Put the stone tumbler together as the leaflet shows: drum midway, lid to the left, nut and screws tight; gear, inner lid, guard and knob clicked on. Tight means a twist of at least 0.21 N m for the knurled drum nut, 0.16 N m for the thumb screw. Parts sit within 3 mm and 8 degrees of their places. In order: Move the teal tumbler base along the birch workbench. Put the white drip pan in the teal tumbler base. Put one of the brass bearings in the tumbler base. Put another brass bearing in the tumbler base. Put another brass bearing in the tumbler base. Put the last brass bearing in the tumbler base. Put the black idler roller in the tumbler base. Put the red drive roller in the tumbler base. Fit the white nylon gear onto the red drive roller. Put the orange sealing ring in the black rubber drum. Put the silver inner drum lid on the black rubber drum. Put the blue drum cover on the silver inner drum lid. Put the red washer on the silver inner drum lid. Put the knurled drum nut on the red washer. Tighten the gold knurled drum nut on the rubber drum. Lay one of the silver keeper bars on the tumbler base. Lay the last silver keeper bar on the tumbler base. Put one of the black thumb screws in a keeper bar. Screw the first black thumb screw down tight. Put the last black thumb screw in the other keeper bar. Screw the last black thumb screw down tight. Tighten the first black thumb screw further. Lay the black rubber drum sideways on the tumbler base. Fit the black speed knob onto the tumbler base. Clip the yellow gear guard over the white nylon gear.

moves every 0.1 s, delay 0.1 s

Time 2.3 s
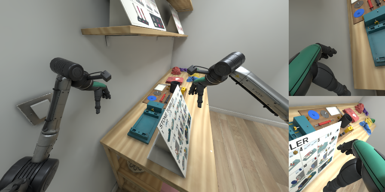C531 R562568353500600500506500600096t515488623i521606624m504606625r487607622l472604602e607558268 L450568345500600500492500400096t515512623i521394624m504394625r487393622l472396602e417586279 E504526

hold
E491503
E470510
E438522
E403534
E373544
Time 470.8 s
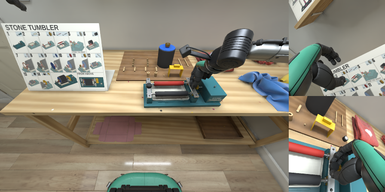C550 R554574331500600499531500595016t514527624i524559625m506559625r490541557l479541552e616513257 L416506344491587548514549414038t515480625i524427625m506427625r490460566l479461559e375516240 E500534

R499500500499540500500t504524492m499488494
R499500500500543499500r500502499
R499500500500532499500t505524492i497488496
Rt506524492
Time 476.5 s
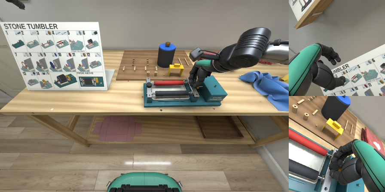C550 R554573331500600500505500600017t514527624i524559625m506558625r490542557l478541552e620519251 L416505343491587548514549414038t515480625i524427625m506427625r490460566l479461559e375516240 E500534

R498500499499500500500t503520494i498492497m500490495r500502499
Rt503522492i498491496m499488494
R498500499500501500500
R498500499500510500500
R499500499500524500500t504522493
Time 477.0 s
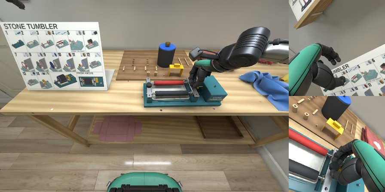C550 R554573331500600499506501600016t514528624i523559624m505558625r490543556l478541551e619518252 L416505343491587548515549414038t515480625i524427625m506427625r490460566l479461559e375516240 E500534

R499500500500534499500
R498500500500537499500e479486529
R498499500500528499500
hold
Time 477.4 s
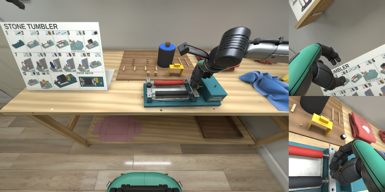C550 R554574331500600500549500587016t513528624i523559624m505559625r490543556l478541551e612514262 L416506343491587548515549414038t515480625i524427625m506427625r490460566l479461559e375516240 E500534

hold
hold
R498500500500514501500
R498500500499527500500
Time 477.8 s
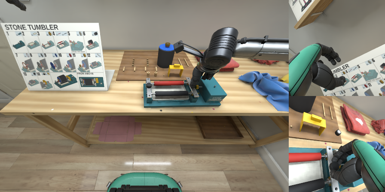C550 R554574331501600500555500584016t513528624i523559624m505558625r490543556l478541551e611514264 L416506344491587548514549414038t515480625i524427625m506427625r490460566l479461559e375516240 E500534

R498500500499534500500e476491524
R498500500500533500500
R498499500500522500500
hold
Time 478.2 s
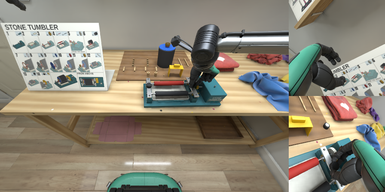C550 R554574331500600499583500556016t513528624i523559624m505559625r490543556l478541551e604512270 L416506344491587548515549414038t515480625i524427625m506427625r490460566l479461559e375516240 E500534

R498499501500502500500
hold
hold
R498500501500513500500
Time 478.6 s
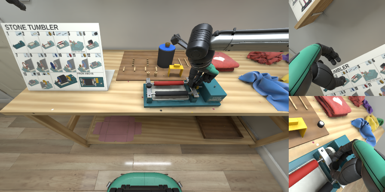C550 R554574331500600499587500549016t513528624i523560624m505559625r490543556l478541551e602512272 L416506344491587548514549414038t515480625i524427625m506427625r490460566l479461559e375516241 E500534

R498500501500526500500e481494514 Le500500500
R498500501500533500500e473484515
R498499501500531500500e474484513
R498499501500521500500
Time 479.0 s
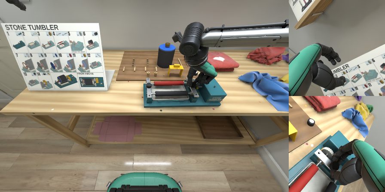C550 R554574331501600499599500517016t513528623i523560624m505559625r490543556l478541551e594508277 L416506344491587548515549414038t515480625i524427625m506427625r490460566l479461559e375516241 E500534

hold
hold
hold
hold
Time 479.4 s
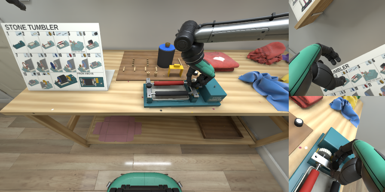C550 R554574331501600499600499504016t513529623i523560625m505559625r490543556l478541551e593507278 L416506344491587548514549414038t515480625i524427625m506427625r490460566l479461559e375516241 E500534

R498499502500496500500t503511498i499495499m500493497
R498499502500490500500t500499500i500499500m500499500
R498500502500472501500i500501500m500501500e514496488
R499500501500455501500t500498500i500501500m500501500
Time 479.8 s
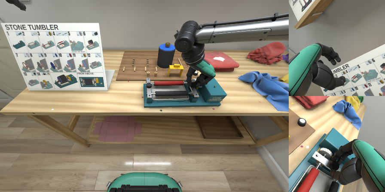C550 R554574331501600499598500521019t513527624i523561625m505561626r490543556l478541551e595507276 L416506344491587548515549414038t515480625i524427625m506427625r490460566l479461559e375516241 E500534

R499500500500445501500t500498500i500502500m500501500e536501469
R499500500501443501500t500497500i500502500m500502500
R499499500501443501500t501496500i500506500m501508499r500498503l500499503e539512460
R500500499501444501500t501498500i500506500m501509498r500499503
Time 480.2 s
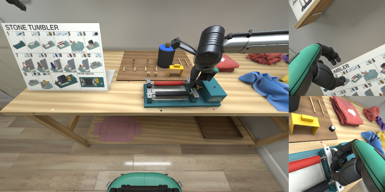C550 R554574331501600499555501584026t513524624i523565625m505565626r490543557l478541551e610509263 L416506344491587548515549414038t515480625i524427625m506427625r490460566l479461559e375516240 E500534

R500499499501444501500m501505499r500498506l501498506
R500499499501444501500r500499504
R500499500501447501500t501500501l500500503e518519471
R501499500501451502500r500500502l500500502
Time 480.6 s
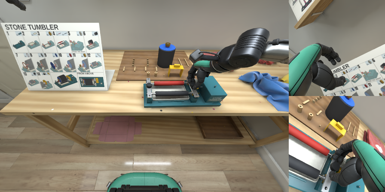C550 R553574331501600499489501599032t514523624i523569625m506571625r490541562l479539557e619516251 L416506344491587548514549414038t515480625i524427625m506427625r490460566l479461559e375516240 E500534

R501499501500453502500r500500502
R501500501500453501500i500501500r500500502
R501499501501459501500r500500502l501500501
R500499500500475502500
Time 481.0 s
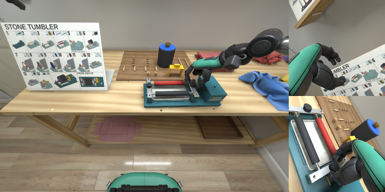C550 R554574331501600500426501567032t515523625i523570625m506570625r490541565l479539559e622521248 L416506343491587548515549414038t515480625i524427625m506427625r490460566l479461559e375516240 E500534

hold
Rr500499501
R500500500500500500500t500505499i500497500m500497500
Rt500506499i500496500m500496500
Rt500505500i500496500m500496500
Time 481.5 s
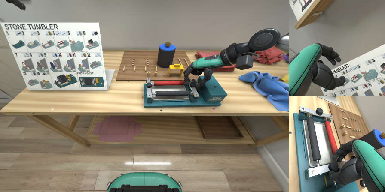C550 R554573331500600499421500561029t515525624i523568625m506569625r490540566l479539559e621521249 L416506343491587548515549414038t515480625i524427625m506427625r490460566l479461559e375516240 E500534

Rt500499500i500496500m500496500
Rt500499500i500496500m500496500
Ri500496500m500496500
Ri500496500m500496500
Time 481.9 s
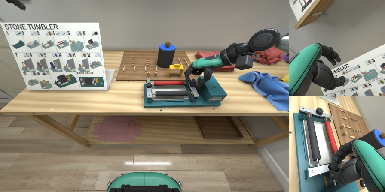C550 R554573331500600499421500561024t515525625i523563625m506563625r490540566l479539559e621521249 L416506343491587548515549414038t515480625i524427625m506427625r490460566l479461559e375516240 E500534

Ri500496500m500496500
Ri500496500m500496500
Ri501500500m500496500
R501500499500506500500i500501500m500496500
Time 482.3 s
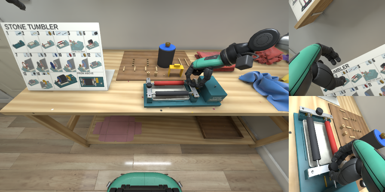C550 R554573331500600499421500561020t515524625i524560626m506559625r490540566l479539559e621521249 L416506343491587548515549414038t515480625i524427625m506427625r490460566l479461559e375516240 E500534

R501500499500522500500t501509498i499496499m500498499r500500499
R500500499499537499500t501517496i498492498m500495497r500500497l500500498
R500500499499546499500t502521494i498489496m500492495
R499500499500548499500t503521494i498488496m499490495r500500497l501500497
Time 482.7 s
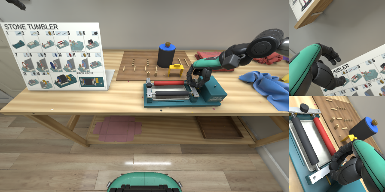C550 R554574331500600498446502584017t514527624i523560626m506559625r490540564l479539558e622521247 L416506343491587548515549414038t515480625i524427625m506427625r490460566l479461559e375516240 E500534

R499500499501539500500t505523492i498487495m499489494r500500497
R499499499501521500500t505523493m499489495r500500497l501501498e497500508
Rr500500497l500500498
Rr500500497l500500498
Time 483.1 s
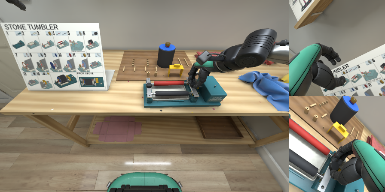C550 R554574331500600500488500599016t513528624i524559625m505558625r490540560l479540555e621520249 L416506344491587548514549414038t515480625i524427625m506427625r490460566l479461559e375516240 E500534

hold
R499500500500503500500r500501498l500501498
R499500499499521500500
R499500499499542499500
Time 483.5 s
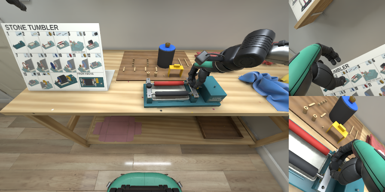C550 R554574331500600499492500600016t513528624i524559625m505558625r490540558l479540553e621520249 L416506344491587548515549414038t515480625i524427625m506427625r490460566l479461559e375516240 E500534

R498500500499554499500t506523492r500501499l500501499e474481539
R498500500500553499500
R498500500500535499500
Rr499501499l500501499
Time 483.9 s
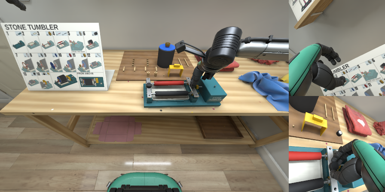C550 R554574331500600499559500580016t513528624i524559625m505558625r490541557l478541552e611514264 L416506344491587548515549414038t515480625i524427625m506427625r490460566l479461559e375516240 E500534

hold
R498500500500500500500
hold
hold
R498500501500522500500e484493516
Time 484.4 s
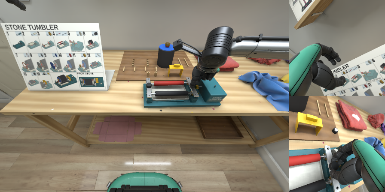C550 R554574331501600499561500579016t513528624i524559625m505558625r490542556l478542551e610514264 L416506344491587548514549414038t515480625i524427625m506427625r490460566l479461559e375516241 E500534

R498500501500544500500
R497500501499555499500e461491535
R497500501499552500500e460485528
R498500501500535500500
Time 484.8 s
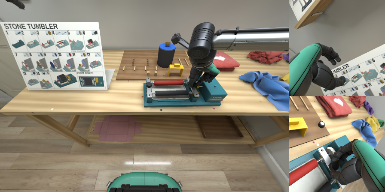C550 R554573330500600499591500542016t513528624i524559625m505558625r490542556l478542551e601511273 L416505343491587548515549414038t515480625i524427625m506427625r490460566l479461559e375516241 E500534

R498500502e486492507
Rt507522493i497486495r500501499
hold
hold
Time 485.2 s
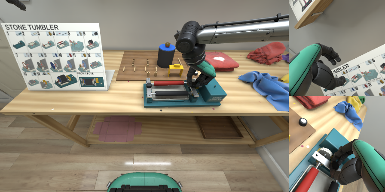C550 R554574331501600499599499513016t514529624i524560626m505559625r490542556l478542551e594507277 L416506344491587548514549414038t515480625i524427625m506427625r490460566l479461559e375516241 E500534

R498500502500496500500t503511497i499493497m500494497
R498500502500489500500t499500500i501500500m500499500
R498500502500473501500t500499500i500501500m500501500
R498500502500457501500t500498500i500501500m500501500e528500477
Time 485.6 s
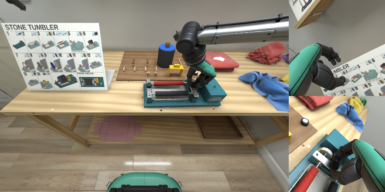C550 R554574331501600499597499522018t513527624i524561626m505560625r490543555l478542551e597507275 L416506344491587548515549414038t515480625i524427625m506427625r490460566l479461559e375516241 E500534

R498500501500447501500t501498500i500502500m500502500
R499500500500445501500t501497500i500502500m500502500e536508465
R499500500501445501500t501495500i500508500m501509500r500499502l500498503
R499500499501445501500t501497500i500508499m501509499r500498506l500499503
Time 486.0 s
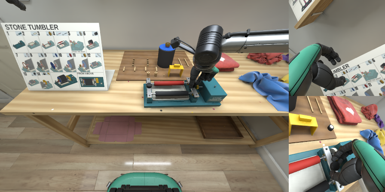C550 R554574331501600498559501581024t514525624i524563626m505563626r490543556l478542551e611510262 L416506344491587548514549414038t515480625i524427625m506427625r490460566l479461559e375516240 E500534

R500500499501446501500t501500501i500505500m501505500r500499504l501498506e531523460
R501499499500446501500r500499507l501499504
R501499500501449501500t501501500l500500503
R501499501501451502500l500500502
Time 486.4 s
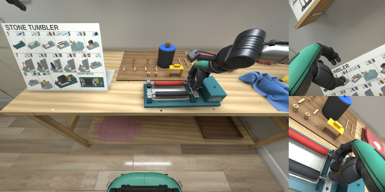C550 R554574331501600498496502600032t514523625i524570626m506570625r490541562l478540556e619517251 L416506344491587548514549414038t515480625i524427625m506427625r490460566l479461559e375516240 E500534

R501500501500453502500r500500502e503507492
R501499501500453501500
R500499500501461501500l501500501
R500499500500478502500e500506506
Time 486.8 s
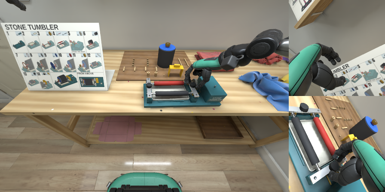C550 R554574331501600499434502575031t515524624i524570626m506570625r490540566l478540558e622520247 L416506344491587548515549414038t515480625i524427625m506427625r490460566l479461559e375516240 E500534

Rl500499501
Rl500499501
Rt500504500i500494500m500495500
hold
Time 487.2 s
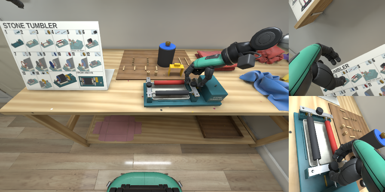C550 R554573331500600499421500561031t515524624i524570626m506570625r490540566l478539559e621521248 L416505343491587548515549414038t515480625i524427625m506427625r490460566l479461559e375515240 E500534

Ri500494500m500495500
Rt500499500i500494500m500495500
Ri500494500m500495500
Ri500493500m500495500
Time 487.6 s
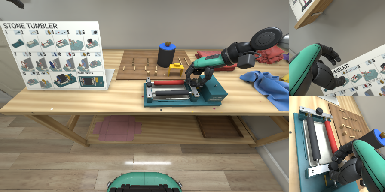C550 R554573331500600499421500561022t515526624i524562626m506563626r490540566l479539560e621521248 L416505343491587548514549414038t515480625i524427625m506427625r490460566l479461559e375515240 E500534

R500500500500508499500i499499499m500495500
R500500499500525499500m500494500
R500500499500540499500m500497499
R500500499500547500500t501510498i499492498m500496497r500500499l500500499
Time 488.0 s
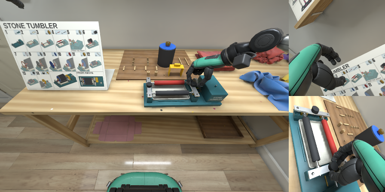C550 R554573331500600499436501577020t515524624i524560625m506558627r490540566l479539560e622521246 L416505343491587548515549414038t515480625i524427625m506427625r490460566l479461559e375515240 E500534

R500500499500548500500t502519495i499488497m500491495r500500497l501500497
R500500499500535500500t503524492i498485495m499487493
R499500499501517500500t503523493r500500497l501501497
Rt504523493m499486494r500500497l501501497
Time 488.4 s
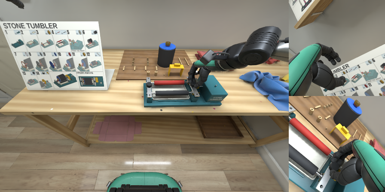C550 R554573331500600499483501599016t514527624i524557625m506559626r490540564l479539557e621519248 L416505343491587548515549414038t515480625i524427625m506427625r490460566l479461559e375515240 E500534

Rm500487494r500500497
Rr500500497l500500498
R500500499499506499500
R500500499498526499500t505524493r500501497l500500498e490486516
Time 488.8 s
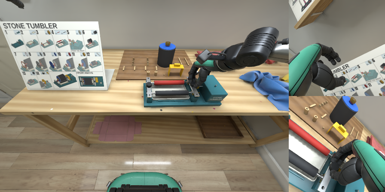C550 R554573331500600500487500599016t513527624i525557625m506558626r490540560l479540554e621519248 L416505343491587548515549414038t515480625i524427625m506427625r490460566l479461559e375515240 E500534

R499501499499545499500
R499500499500555499500
R499500499500550499500r500501499l500501499
R498500499500530499500e479488524
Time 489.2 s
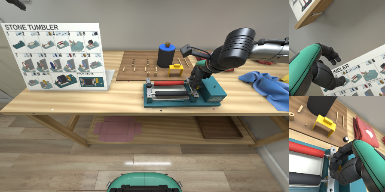C550 R554574331500600500547500588016t514527624i525557625m506559626r490541557l479540552e612513262 L416506344491587548515549414038t515480625i524427625m506427625r490460566l479461559e375516241 E500534

hold
R498500499499502500500t507523493i496487495r499501499l500501499
hold
hold
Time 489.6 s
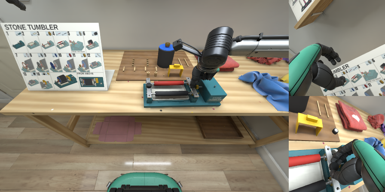C550 R554574331500600500561500579016t514527624i524557625m506559626r490542557l478541551e610511264 L416506344491587548514549414038t515480625i524427625m506427625r490460566l479461559e375516241 E500534

R498500499500521500500
R498501499500543500500
R498501500499555499500e462494535
R497500500499553499500e462488528
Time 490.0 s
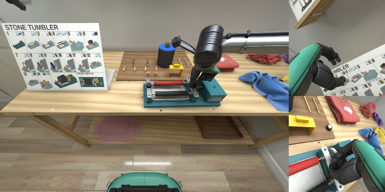C550 R554574331500600500581500559016t515527624i523558626m506558626r490542556l478542551e604510270 L416506344491587548514549414038t515480625i524427625m506427625r490460566l479461559e375516241 E500534

R497500500499535499500
hold
hold
R498500501500500501500i498485494r500501500
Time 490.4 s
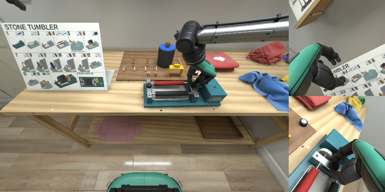C550 R554573331501600499599499513016t513528624i523558626m506559626r490542556l478542551e594508277 L416506344491587548515549414038t515480625i524427625m506427625r490460566l479461559e375516240 E500534

hold
R497500501500498501500t503512497i498492497m500493497e499496499
R497500501500494500500t499500500i499500500m500499500r500499500
R497500501500482501500t500499500i499501500m500501500
